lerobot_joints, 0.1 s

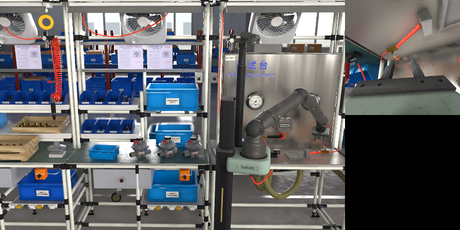R joints -40 57 11 75 39 22 -72, 492 596 879, 8 61 -79, -99 13 0, 44. Torso joints 541. Base. Camera 87 -2021 1676, -26 93 -25, 96 26 0
{"j1.pos": -39.8, "j2.pos": 57.5, "j3.pos": 11.4, "j4.pos": 75.0, "j5.pos": 38.5, "j6.pos": 21.9, "j7.pos": -72.1, "grip.pos": 40, "t1.pos": 541.2, "forward.pos": 0.0, "left.pos": 0.0, "turn_left.pos": 0.0}

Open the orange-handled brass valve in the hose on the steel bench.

{"j1.pos": -39.7, "j2.pos": 57.4, "j3.pos": 11.6, "j4.pos": 75.2, "j5.pos": 38.6, "j6.pos": 21.8, "j7.pos": -72.2, "grip.pos": 40, "t1.pos": 541.2, "forward.pos": 39.0, "left.pos": 10.0, "turn_left.pos": 1.4}
